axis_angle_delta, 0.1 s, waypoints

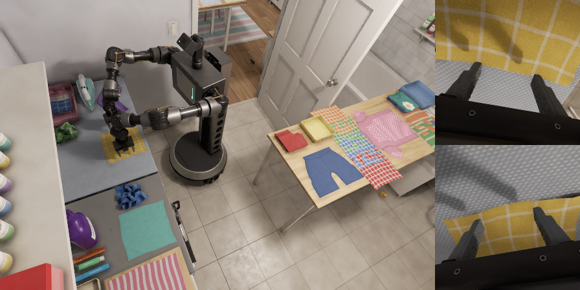R 591 -139 884, 1 1 -100, -99 16 -1, 76. L 629 85 885, 1 -1 -100, -99 16 -1, 76. Base. Camera 767 1013 2238, -40 -40 -83, -80 60 9

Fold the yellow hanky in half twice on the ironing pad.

right position: 0.2 0.6 -2.9; rotation: -0.76 0.63 0.18 0.3
left position: 0.1 -0.8 -3.0; rotation: 0.52 0.85 0.06 0.7
base: 0.0 0.0 -0.1
